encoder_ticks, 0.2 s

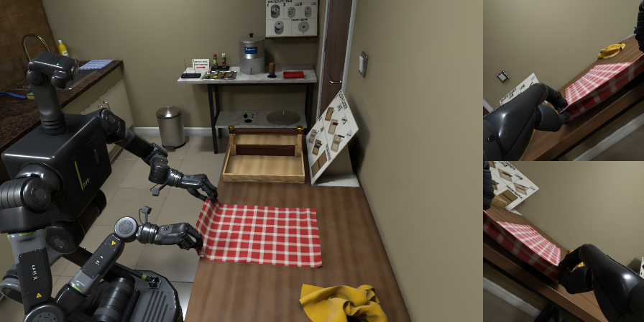R joints 16 36 -44 133 -25 -66 58, 455 -127 42, 61 5 -79, 79 7 61, 0, tips 16 44 122, 24 54 125, 6 54 124, -10 42 56, -22 42 51. L joints 25 36 -53 132 -24 -69 61, 459 99 44, 60 -8 -80, -79 10 -61, 0, tips 16 -45 122, 23 -57 125, 6 -58 124, -10 -43 57, -22 -42 51. Torso joints 247. Base. Camera 706 -853 833, -11 84 -54, 99 10 -4
2236,2455,1546,3565,1767,1299,2702,0,16,44,122,24,54,125,6,54,124,-10,42,56,-22,42,51,2327,2457,1449,3547,1778,1263,2747,0,16,-45,122,23,-57,125,6,-58,124,-10,-43,57,-22,-42,51,247,0,0,2048

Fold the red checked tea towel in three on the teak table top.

2302,2442,1562,3567,1886,1230,2650,0,17,55,118,22,47,122,6,51,122,-10,42,56,-21,41,52,2386,2441,1469,3545,1893,1205,2696,0,16,-48,122,23,-54,124,6,-56,124,-10,-43,57,-21,-42,52,247,0,0,2048
